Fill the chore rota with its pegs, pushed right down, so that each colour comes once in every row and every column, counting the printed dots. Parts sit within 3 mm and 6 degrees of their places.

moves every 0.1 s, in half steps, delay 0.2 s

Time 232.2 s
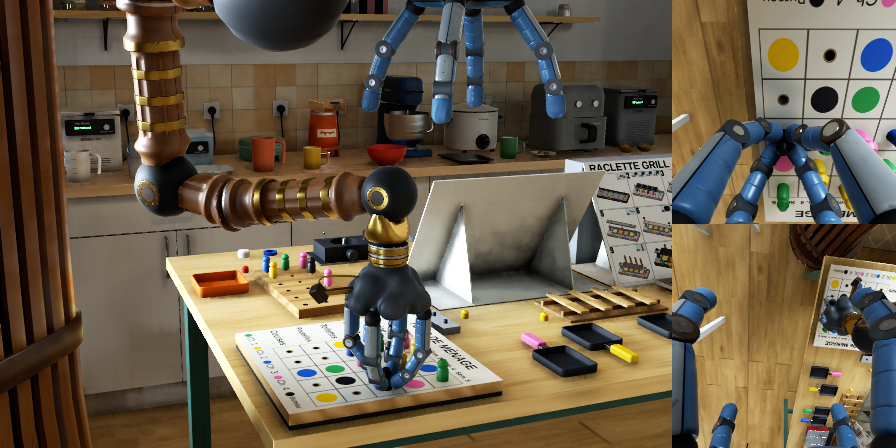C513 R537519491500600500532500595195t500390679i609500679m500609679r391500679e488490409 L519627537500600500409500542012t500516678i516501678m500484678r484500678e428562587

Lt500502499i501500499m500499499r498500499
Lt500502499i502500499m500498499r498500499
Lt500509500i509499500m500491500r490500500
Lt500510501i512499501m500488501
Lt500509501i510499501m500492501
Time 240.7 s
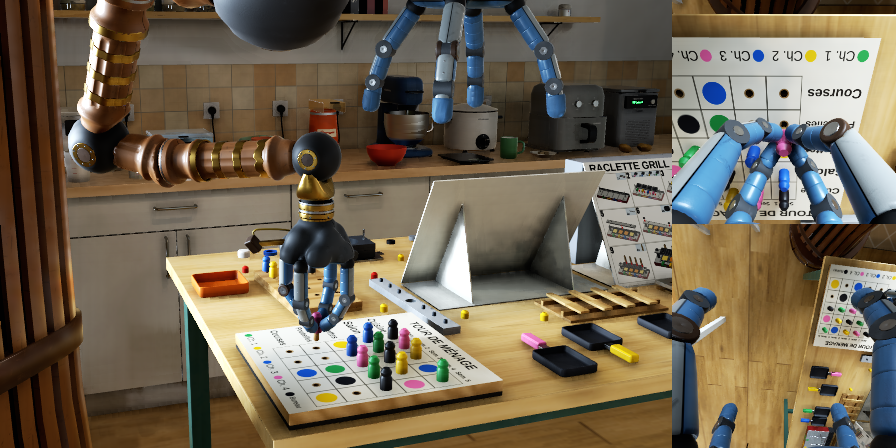C513 R537519491500600500532500595195t500390679i609500679m500609679r391500679e488490409 L492620578499600500409500542013t500516678i516500678m500483678r484500678e393548611

L496516498t500482489i473502482m501526483r528499482
L498516500t500486492i479502487m501521487r522499486
L498510500
hold
Lm501520487
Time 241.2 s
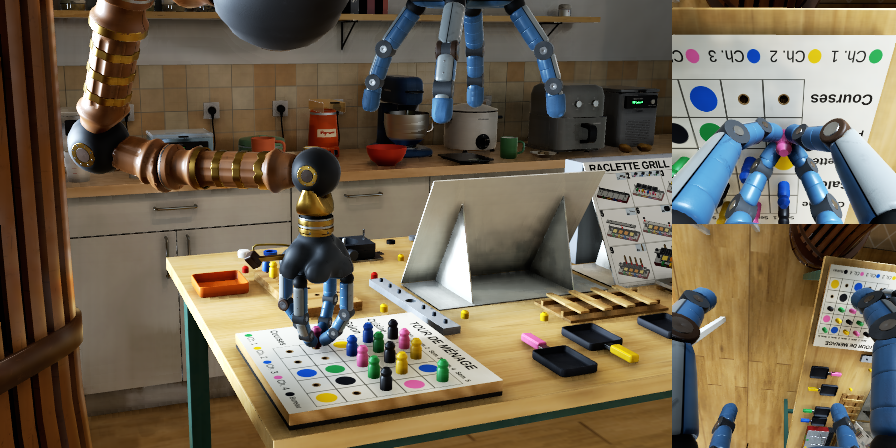C513 R537519491500600500532500595195t500390679i609500679m500609679r391500679e488489409 L492626578500600500409500542012t500516678i516500678m500483678r484500678e393548611

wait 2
L498506498
L498512498
L498508498
Lt500483490i476501484m501523485r525499484
Lt500481488i472501481m501526483r528500481
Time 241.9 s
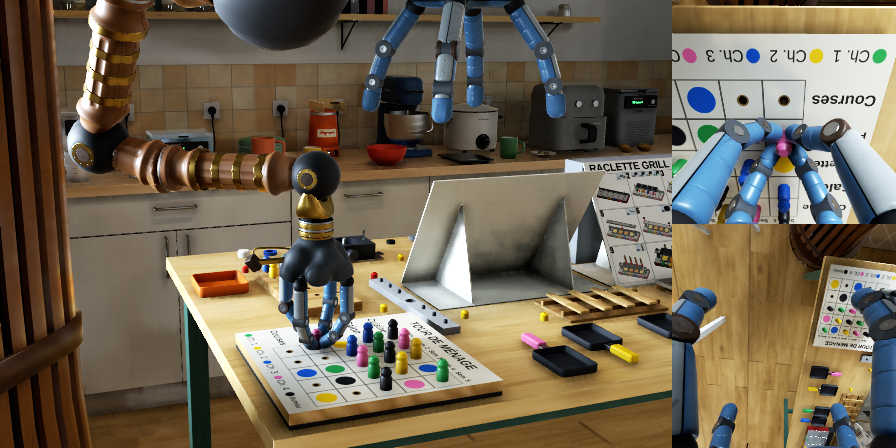C513 R537519491500600500532500595195t500390679i609500679m500609679r391500679e488489409 L492627578500600500409500542012t500515678i516500678m500483677r484500678e393548611

Lt500479486i469501479m501529480r531500478
Lt500484490i476501485m501523486r524500485
Lt500495497i492500496m500508496r509500496
Lt500501500i501500500m500499500r499500500
Lt500501500i501500500m500499500r499500500
L496506500t500502500i501500500m500498500r498500500
Lt500502500i502500500m500498500r498500500
Lt500506500i506500500m500494500r494500500
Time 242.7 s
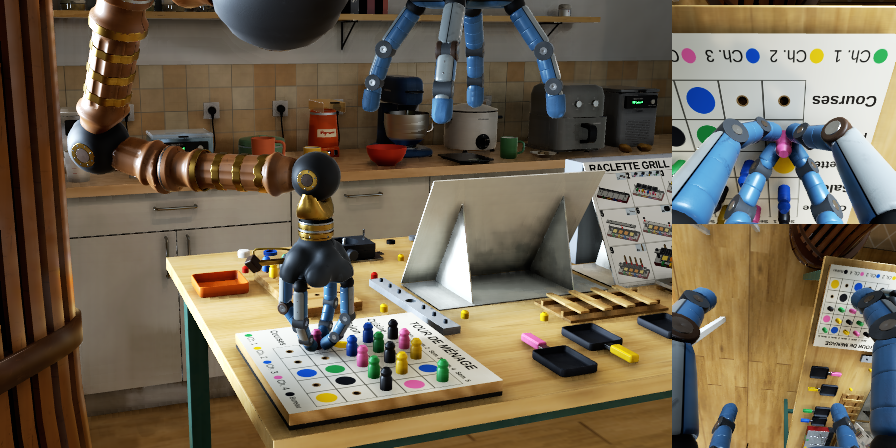C513 R537519491500600500532500595195t500390679i609500679m500609679r391500679e488490409 L492628578500600500409500542016t500517678i518500678m500482678r482500678e393548611

Lt500511500i512500500m500490500r488500500
Lt500513501i513500501m500491501r487500501
Lt500511501i512500501m500493501r488500501
L498496498t500507502m500495502r492500502
L498478498t500501501i501500500m500501500r499500500
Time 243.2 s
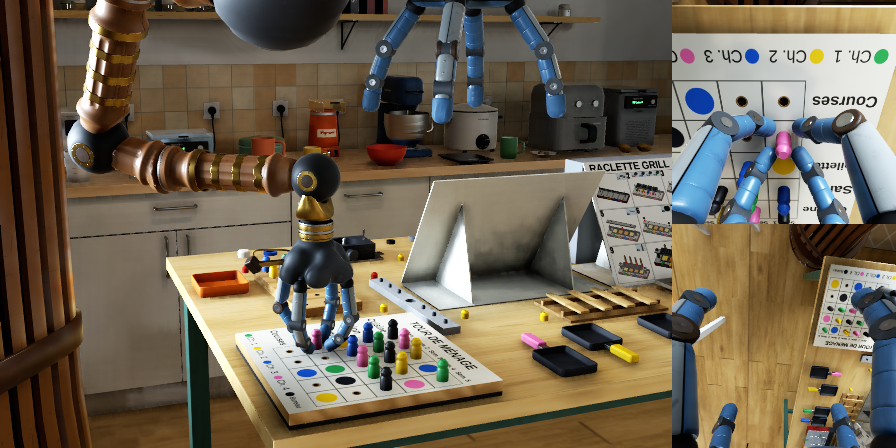C513 R537519491500600500532500595195t500390679i609500679m500609679r391500679e488489409 L492628578500600500409500542036t500529677i528500678m500473678r472500678e393548611

L498454504t500489496i484500494m500514494r515500494e502496508
L491436524t500479490i470500485m500528485r530500485
L484434547t500476486i466500479m500532479r534500479
L479454575t500509504i511500506m500488506r489500506
L474480595t500515509i518499511m500480511
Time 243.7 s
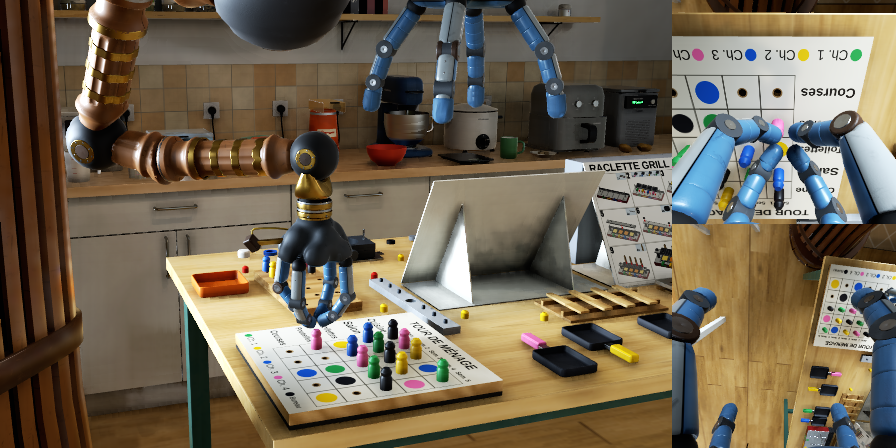C513 R537519491500600500532500595195t500390679i609500679m500609679r391500679e488489409 L491617581500600500409500542007t500516671i512500669m500490669r488501669e392546613

L472494603
L471498605r493499504e467468527
L471498605e469466527
L472498603m500499500e473468525
L472498601
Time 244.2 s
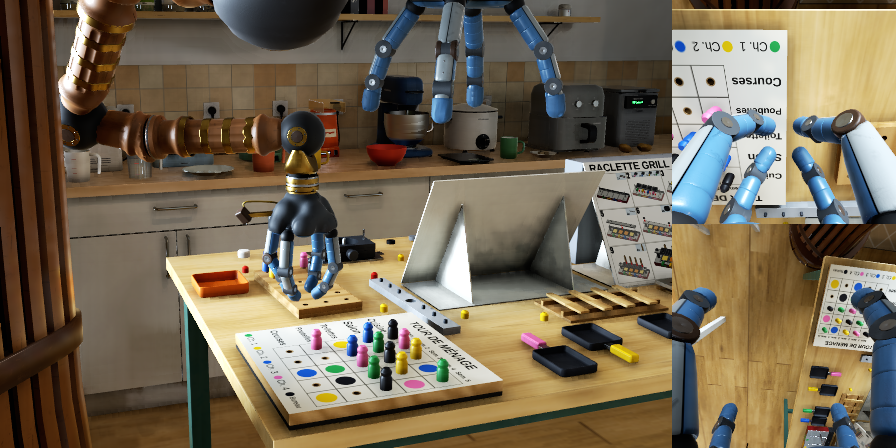C513 R537519491500600500532500595195t500390679i609500679m500609679r391500679e488490409 L484613608500600500409500542037t500529679i528500679m500472679r471500679e382538619

L472500601
L472498603
L472498603
L472498603
L472498603
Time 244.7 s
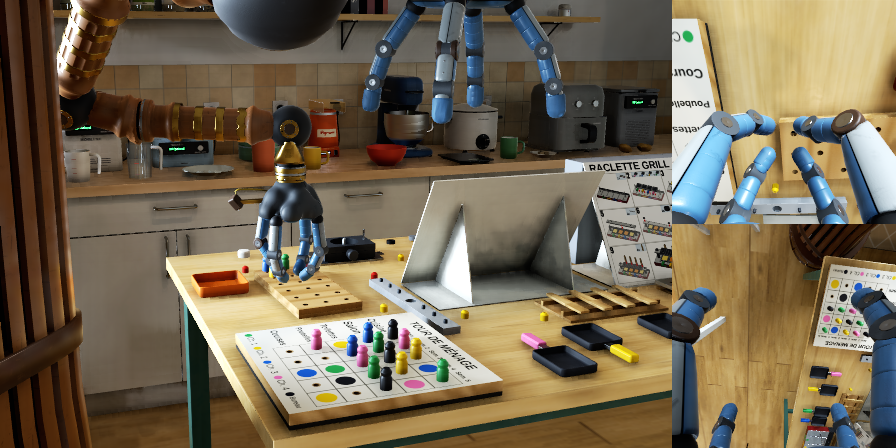C513 R537519491500600500532500595195t500390679i609500679m500609679r391500679e488490409 L477613636500600499409500542038t500529679i528500679m500471679r471500679e375530625

L472498603
L472498601
L474498601e507494512
L472500601e514510501
L474508589e516506507
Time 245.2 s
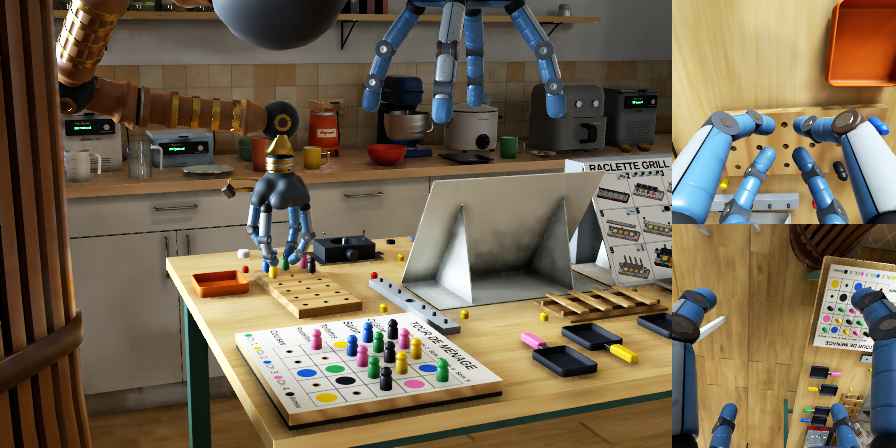C513 R537519491500600500532500595195t500390679i609500679m500609679r391500679e488490409 L470613665500600499409500542038t500529679i528500679m500471679r471500679e373523631

L477514575
L484516553
L489514532
L493506514
hold
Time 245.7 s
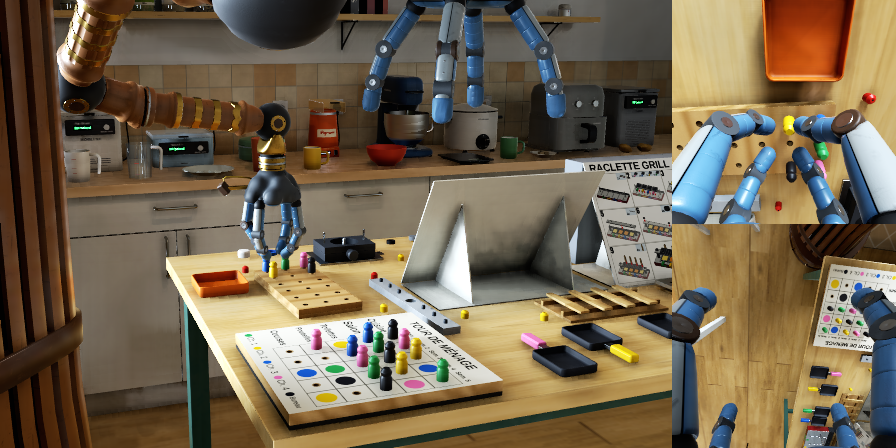C513 R537519491500600500532500595195t500390679i609500679m500609679r391500679e488490409 L465617685500600499409500542038t500529679i528500679m500471679r471500679e377523634

L498498498
hold
hold
hold
L498526500
L498550500
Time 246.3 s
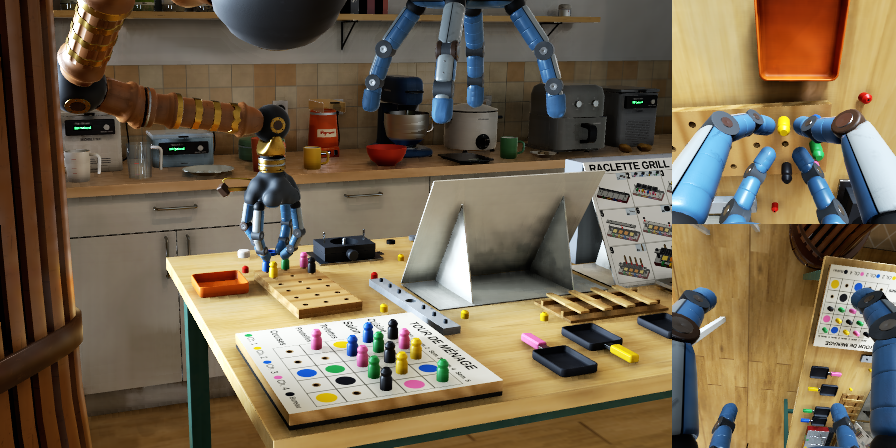C513 R537519491500600500532500595195t500390679i609500679m500609679r391500679e488490409 L465617686500600500409500542038t500529679i528500679m500471679r471500679e377523635

L500546498
L498528498
L496512498
hold
hold
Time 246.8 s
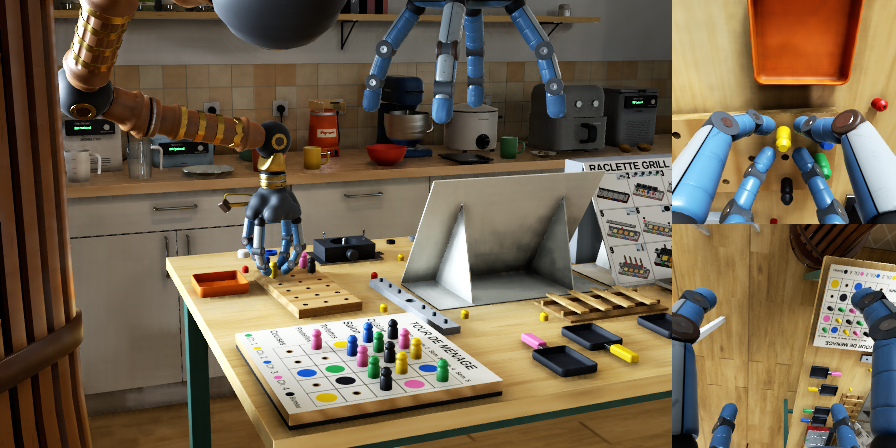C513 R537519491500600500532500595195t500390679i609500679m500609679r391500679e488490409 L465626686500600500409500542038t500529679i528500679m500471679r471500679e380526634

hold
Lt500497500i497500500m500503500r504500500
Lt500491500i492500500m500509500r509500500
Lt500488500i488500500m500512500r513500500
Lt500495500i496499499m500504499r504500499
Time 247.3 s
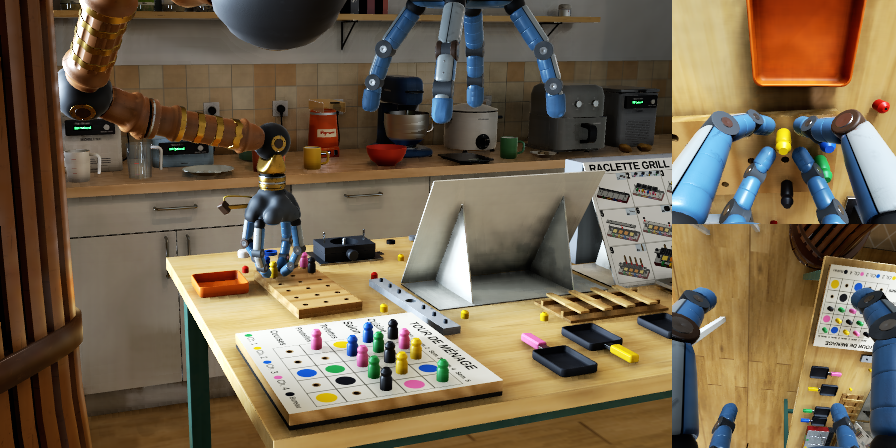C513 R537519491500600500532500595195t500390679i609500679m500609679r391500679e488490409 L465627686500600500409500542037t500528679i528500679m500472679r472500679e380526633

Lt500492496i487499494m500513494r514500493
Lt500497500i497500500m500503500r504500500
L498496498t500499499i498500499m500502499r502500499
L498478500t500489493i484500490m500516490r516500490
L498454498t500479486i471500479m500529479r529500478
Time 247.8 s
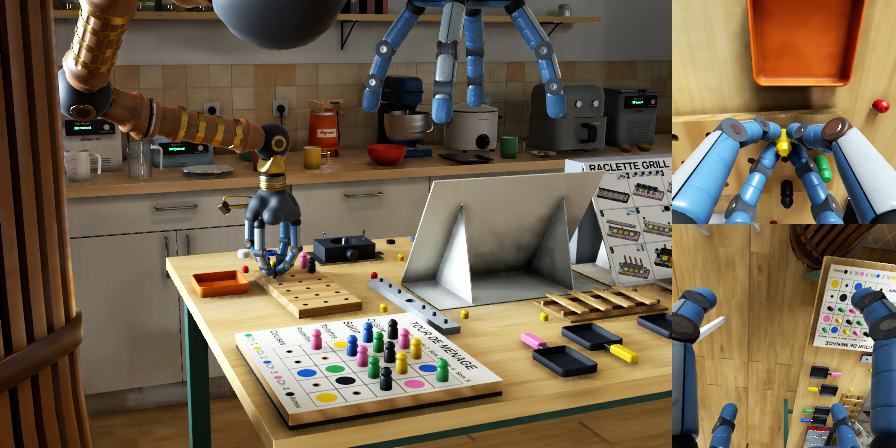C513 R537519491500600500532500595195t500390679i609500679m500609679r391500679e488490409 L465627686500600500409500542015t500517678i518500678m500482678r483500678e380526633

L501428488t500477485i467500476m500533476r534500475
L503416472t500476484i466500474m500534475r534500474
L513438440i465500474r535500474
L522470409m500534474
L527490391
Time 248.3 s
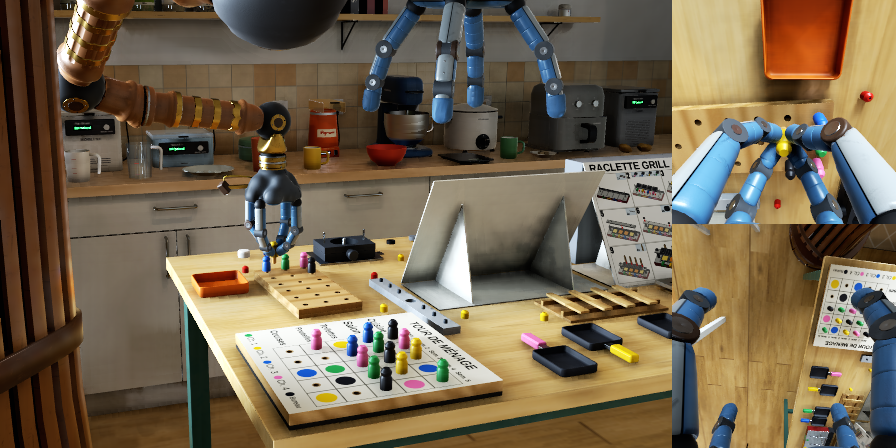C513 R537519491500600500532500595195t500390679i609500679m500609679r391500679e488490409 L466613684500600501409500542012t500516677i516500677m500484677r485500677e375522634

L527496391
L525500391
L525500391
L525500393
L527500393
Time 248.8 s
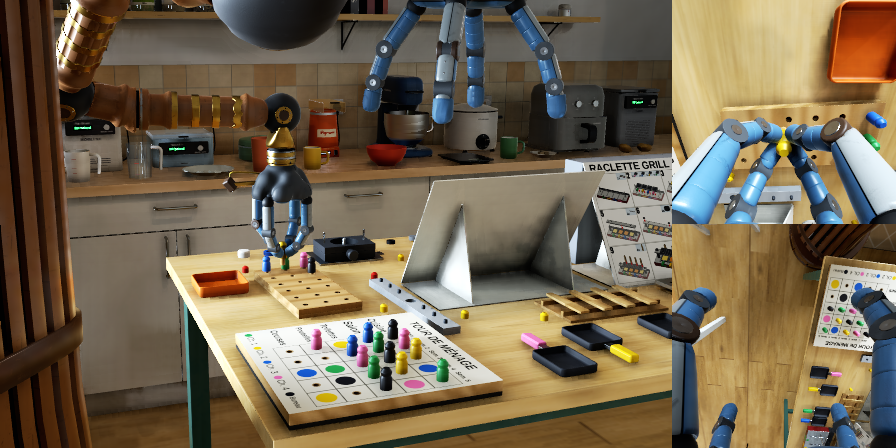C513 R537519491500600500532500595195t500390679i609500679m500609679r391500679e488489409 L473609656500600501409500542012t500515677i516500677m500484677r485500677e373527627

L525498393
L525498391
L525500391
L527498393
L525498393
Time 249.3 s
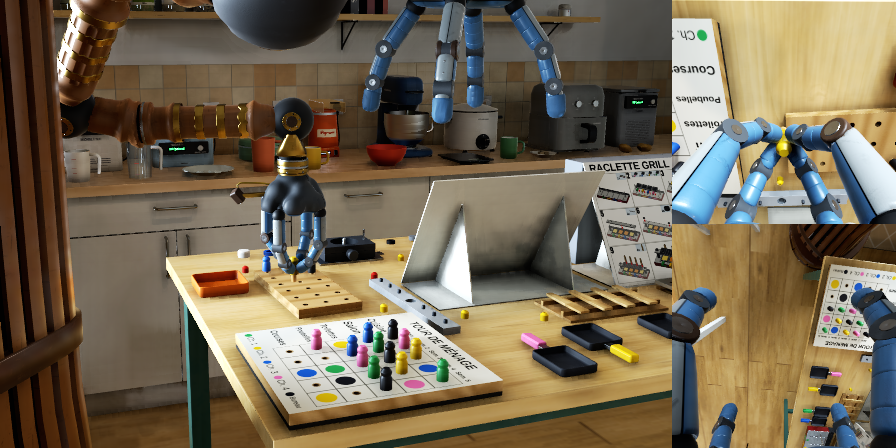C513 R537519491500600500532500595195t500390679i609500679m500609679r391500679e488489409 L480609627500600501409500542012t500515677i516500677m500484677r485500677e376534620

L525498393
L525500393
L527498391
L525498391
L525500395
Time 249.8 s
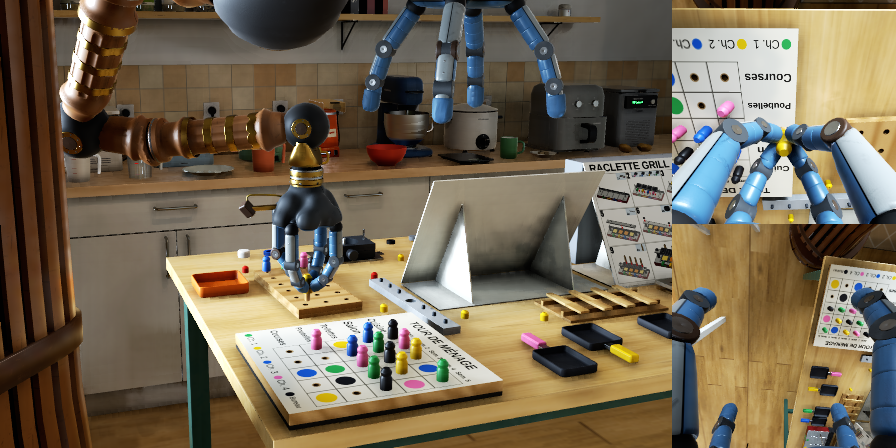C513 R537519491500600500532500595195t500390679i609500679m500609679r391500679e488489409 L488609598500600500409500542012t500515677i516500677m500484677r485500677e385542614

L522504403
L518508417
L513508440
L506508462
L501504482i466501474m501534474r535499473
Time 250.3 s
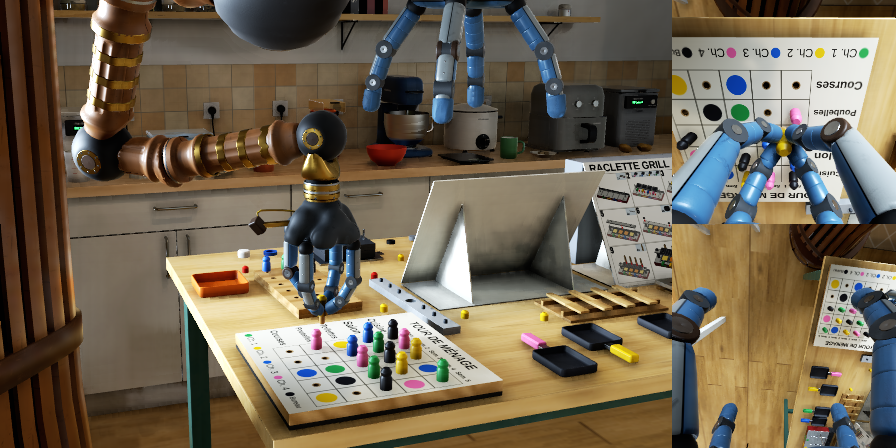C513 R537519491500600500532500595195t500390679i609500679m500609679r391500679e488489409 L495611571500600500409500542012t500515677i516500677m500484677r485500677e397551606

hold
hold
L498522500e504500506
L498544498
L496546498
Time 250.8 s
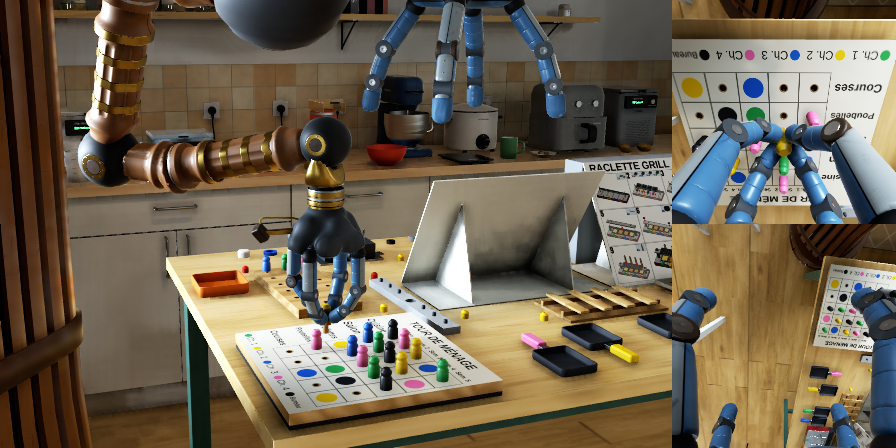C513 R537519491500600500532500595195t500390679i609500679m500609679r391500679e488489409 L496612567500600500409500542012t500515677i516500677m500484677r485500677e399553604

L496538500
L498526500
L498518500
L498516498
L496516498
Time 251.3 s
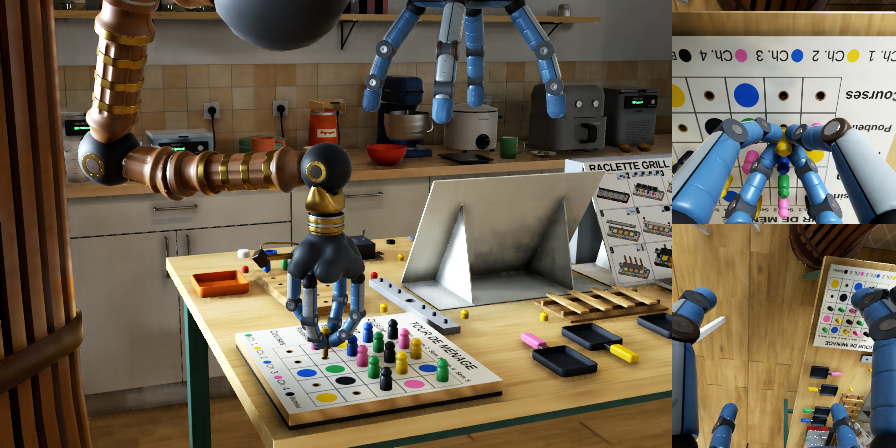C513 R537519491500600500532500595195t500390679i609500679m500609679r391500679e488489409 L496623566499600500409500542012t500515677i516500677m500484677r485500677e399552605

L498510498
hold
hold
hold
L496506498
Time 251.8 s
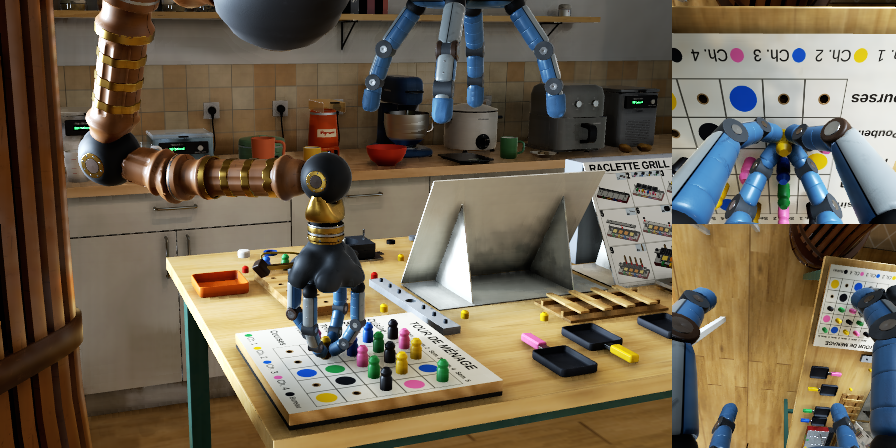C513 R537519491500600500532500595195t500390679i609500679m500609679r391500679e488489409 L496626567500600500409500542012t500515677i516500677m500484677r485500677e399552605

L498512498
L498510500
hold
hold
hold
Lt500488493i481501489m501518489r519499489
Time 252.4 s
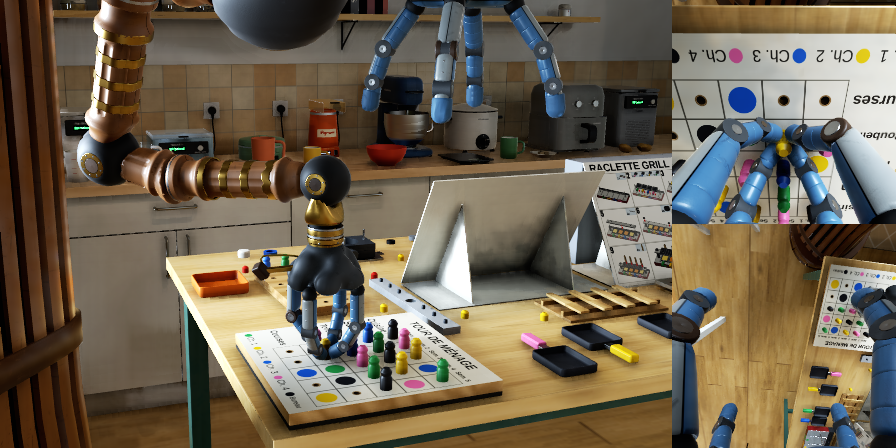C513 R537519491500600500532500595195t500390679i609500679m500609679r391500679e488489409 L496627566500600500409500542012t500515677i516500677m500484676r485500677e399552605

Lt500499500i499500500m500501500r501500500
Lt500501500i501500500m500499500r499500500
Lt500501500i501500500m500499500r499500500
Lt500501499i501500499m500499499r499500499
Lt500502499i502500499m500498499r498500499
Lt500510500i509500500m500491500r490500500
Lt500512501i510500501m500490501r490500501
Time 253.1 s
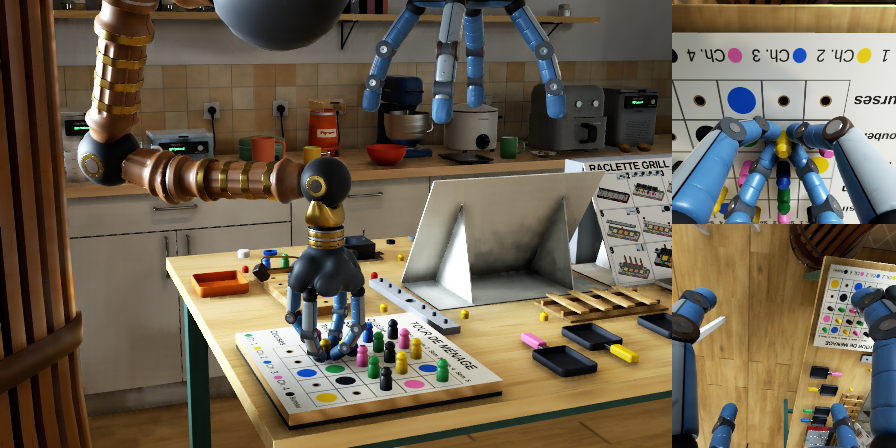C513 R537519491500600500532500595195t500390679i609500679m500609679r391500679e488489409 L496628566500600500409500542017t500518677i519500677m500482677r482500677e399552605

Lt500512502i507500502m500493502r492500502
Lt500509503i504500502
L496486498t500501501i499500500m500501500r501500500
L496464498t500493498i492500496m500508496r508500496
L495444512t500486494i484500492m500515492r516500492
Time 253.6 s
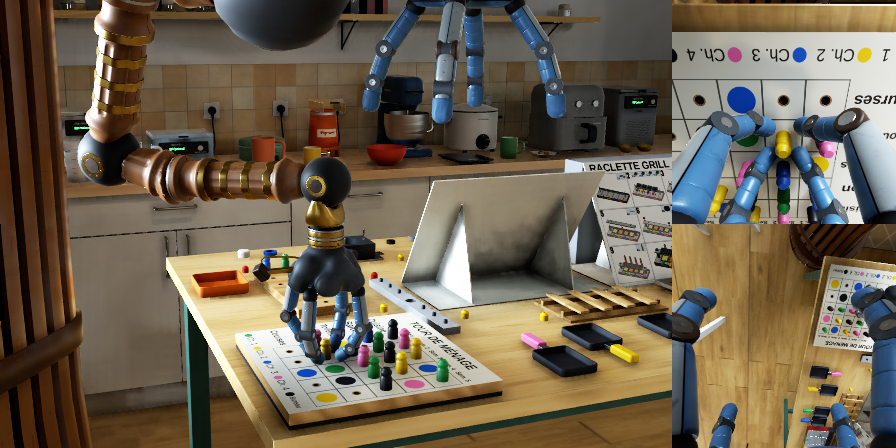C513 R537519491500600500532500595195t500390679i609500679m500609679r391500679e488489409 L496628567500600500409500542037t500530678i527500678m500473678r473500678e399552605

L488434536t500488495i486500493m500514493r515500493
L479444563t500506504i509500505m500491505r491500505e475482525
L472468587t500510505e465472532
L470488601e457468532
L469496605
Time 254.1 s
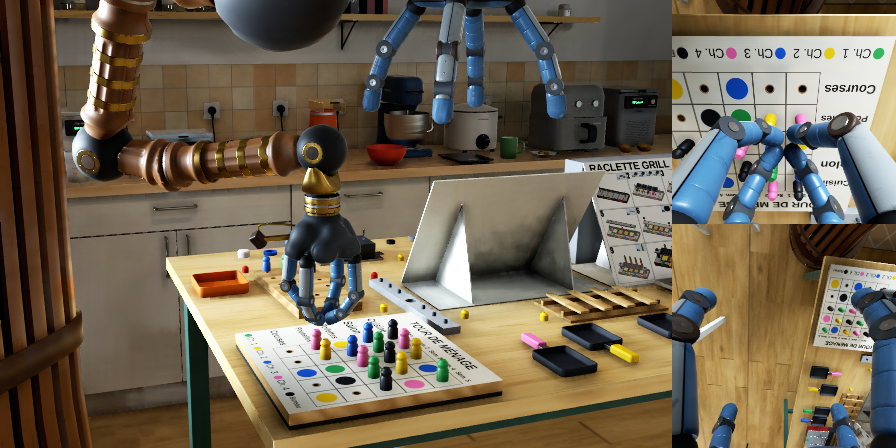C513 R537519491500600500532500595195t500390679i609500679m500609679r391500679e488490409 L494615574500600500409500542017t500520675i516500673m500484673r485500673e395550608

L469498605
L470500603r499500500
L470500601
L468498603
L470498603
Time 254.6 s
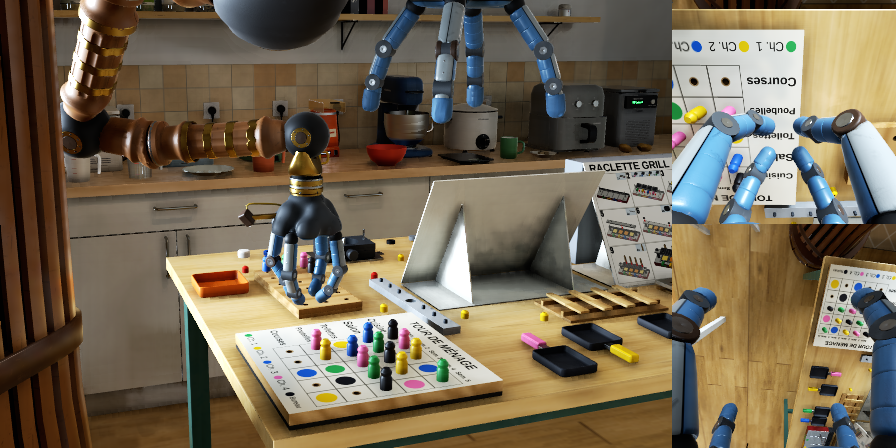C513 R537519491500600500532500595195t500390679i609500679m500609679r391500679e488489409 L486613602500600499409500542037t500529679i528500679m500472679r472500679e383541616

L470498603e477470525
L468498603
L470498603
L470498603
L470498601
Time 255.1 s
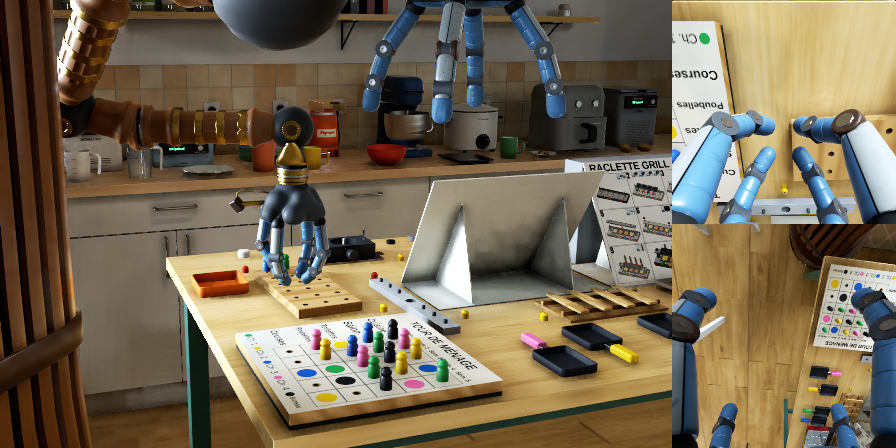C513 R537519491500600500532500595195t500390679i609500679m500609679r391500679e488489409 L478613631500600499409500542037t500529679i528500679m500472679r472500679e375532622

L468498601
L470498601
L468498603
L468498603
L470498601
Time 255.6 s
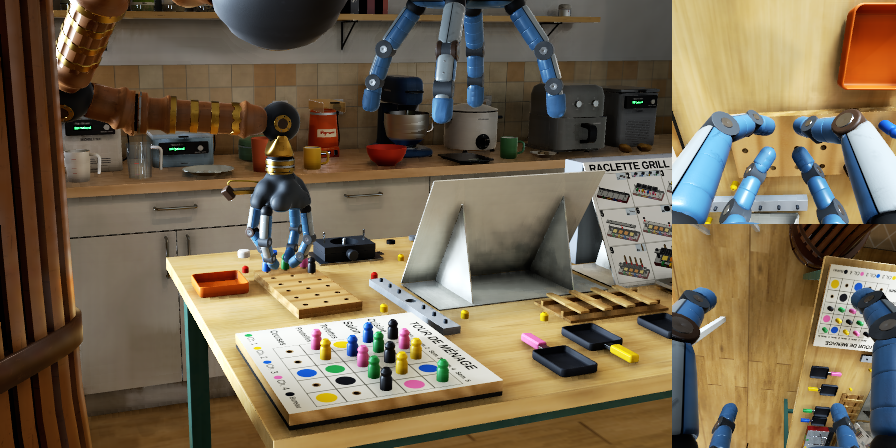C513 R537519491500600500532500595195t500390679i609500679m500609679r391500679e488490409 L471613659500600499409500542037t500529679i528500679m500472679r472500679e373526628

L470500601e518504511
L472504597e522512505
L474510583e521502517
L477514565
L486516541
